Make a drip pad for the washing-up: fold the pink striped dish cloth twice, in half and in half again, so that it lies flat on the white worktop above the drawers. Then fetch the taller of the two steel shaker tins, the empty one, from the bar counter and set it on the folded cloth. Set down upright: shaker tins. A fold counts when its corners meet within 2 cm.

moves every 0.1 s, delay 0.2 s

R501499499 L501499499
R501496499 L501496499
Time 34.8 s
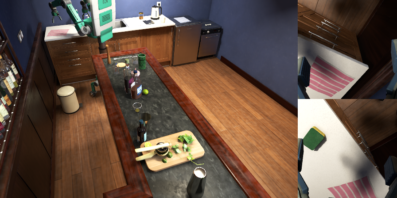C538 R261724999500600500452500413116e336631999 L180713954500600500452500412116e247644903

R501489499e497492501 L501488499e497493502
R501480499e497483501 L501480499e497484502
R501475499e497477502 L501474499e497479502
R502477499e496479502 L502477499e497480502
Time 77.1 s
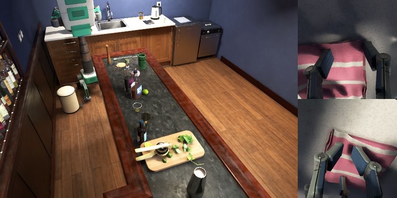C538 R218775999500600500413500450016e293706999 L209784999499600499587501549052e165696999

L502502499
hold
hold
hold
R500480499 L500483498500499499500
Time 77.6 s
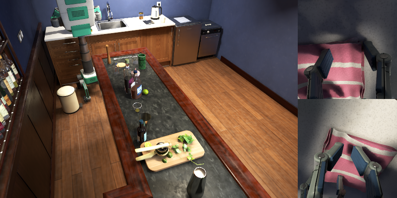C538 R218775999500600500413500450016e293706999 L210784999499600499587501549052e166697999

R501462500500499500500e504480500 L496464496500496499508
R504453504502497502500e512475501 L483451489501482499500
R508458506505494503500e515480501 L470453480501468499500
R510465509506493504500 L460459476501459499500
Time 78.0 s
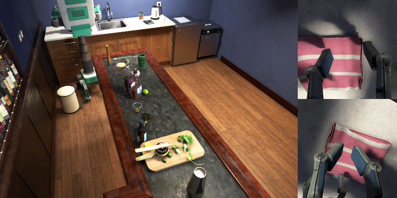C538 R219761999498600502415499448016e295699999 L206771999500600500578500563054e162689999

R511473510507493504500 L458466474500456499500
R512476511507493504500 L457469474501455499500e468467471
R512475510507492505540 L458468474503455499540e470467468
R511472510507492505540 L459466475505455499540e473465464
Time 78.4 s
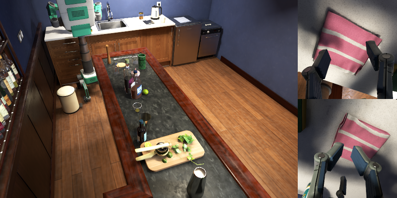C538 R223751999492599510420499440016e304692999 L191759999501600502535498594060e148672997

R511470510507493506540 L460464475507455499540e478462460
R510468510507493506540 L461462476510456499519e484461457
R511467509508493507540 L462461477512457499500e490461454
R510466509508493507540 L462461478512457499500e496462454
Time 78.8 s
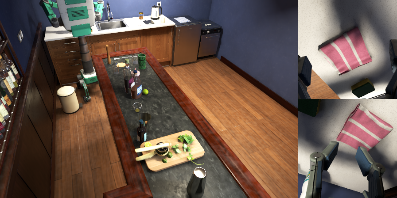C538 R228740999482597518427499432055e314687999 L175745999498599512473488595116e138655980

R510466510507494507540 L462461478513457498500e501465455
R510469510507494507528 L464464479514458497500e503468456
R510472509507494507500 L466468480515459495500e505473457
R509475508506493507500 L468472481517460492500e507476459
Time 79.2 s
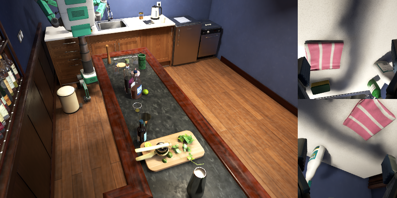C538 R233725999468591527435499424116e326683999 L158728999488595530419473553116e138640960

R508478507505493506500 L469475482519461491500e511478460
R507480507505493506500 L470476483521462490500e517478464
R507482506505494506500 L472478484521463490500
R507483506504494506500 L476480485519467490500
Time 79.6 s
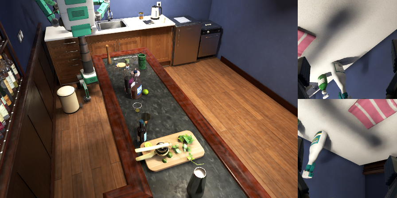C538 R236718999459586529442500419116e336683999 L147720999481588544403477503116e142630942

R507486505504495505500 L479483486517471491500
R505488505503496505500 L482486489514476493500e530486491
R504490503502497504500 L486489492510482495500e523491496
R502494501501498502500 L492494495505490497500e512496500
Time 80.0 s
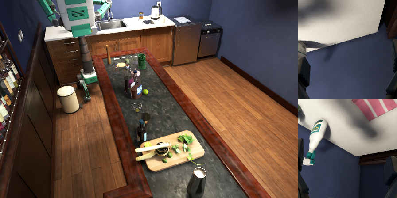C538 R238712999449581530448500414116e344684999 L137712999470578555410497456116e155622934

L496497497502496499500e505499502
Le500500503
hold
hold
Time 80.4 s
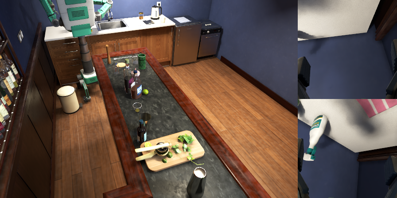C538 R239711999448580530449500414116e346684999 L136712999468577556413500450116e159621933

hold
hold
R499498498
hold
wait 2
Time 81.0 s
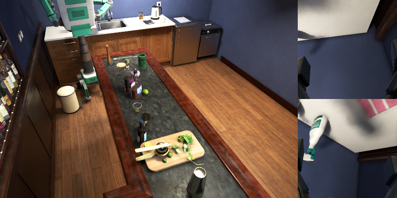C538 R239711999448580530449500414116e346684999 L136712999468577556413499451116e159621933

B500499500
B499496500
B497491500
L502498499 B495485500
B493479500
R505499500 B491474501
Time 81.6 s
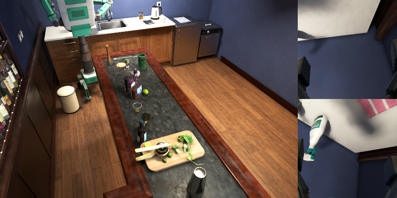C538 R241711999449580530449500414116e349684999 L138712999468577556413500451116e162621934

B490469501
B489465500
B487460500
B485456501
